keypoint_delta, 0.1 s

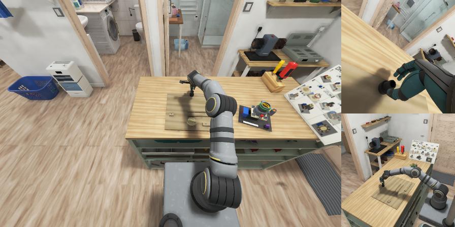R 165 610 684, 0 100 0, 39 0 92, 32, tips 13 17 104, 20 62 106, 5 61 105. Base. Head 0 53. Camera 674, 0 80 60, 100 0 0

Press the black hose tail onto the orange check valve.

R500516499500499496502499505t500500500i500500500m500500500 E501500
